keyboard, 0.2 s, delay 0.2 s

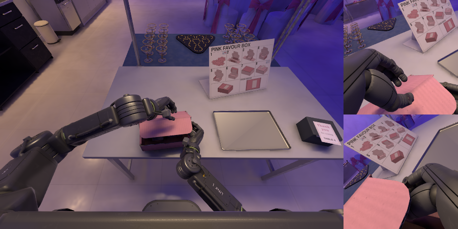R 81 516 332, -38 24 89, 93 10 36, 0, tips 15 35 103, 21 45 105, 4 46 106, -10 45 103, -23 46 91. L 6 411 310, 49 87 1, -14 8 -99, 20, tips 13 -23 104, 18 -55 105, 4 -56 105, -10 -56 102, -23 -58 92. Base. Head 0 53. Camera 1414, 0 80 60, 100 0 0

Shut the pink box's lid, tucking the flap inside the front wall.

L> a4 f12 s6 k3 z27 thumb 1 12 0 index 0 -12 0 middle 0 -11 0 ring 0 -8 0 little 0 -12 0
